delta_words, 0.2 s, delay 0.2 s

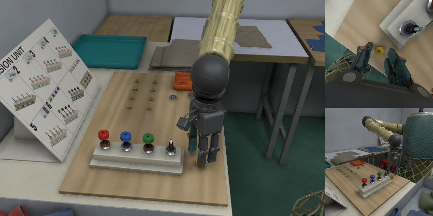R 104 563 593, 0 100 0, -36 0 93, 42. Base. Camera 1426, 0 58 81, 100 0 0

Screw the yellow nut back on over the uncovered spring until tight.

R down 27 tipaway 0 B500500500
